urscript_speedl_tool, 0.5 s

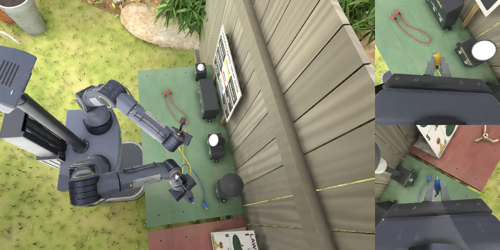R 61 1079 90, 38 83 -41, -74 0 -67, 14. L 34 1093 414, 25 83 49, 89 0 -45, 14. Base. Camera 1315, 4 92 39, 100 -5 0

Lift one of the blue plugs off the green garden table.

speedl(in_tool([0.053, 0.019, -0.133, 0.15, 0.08, -0.20]), a=5) # right
rq_move(255) # right
speedl(in_tool([0.048, -0.026, -0.121, -0.14, 0.08, 0.20]), a=5) # left
rq_move(255) # left
set_base([0.000, 0.000, 0.000])
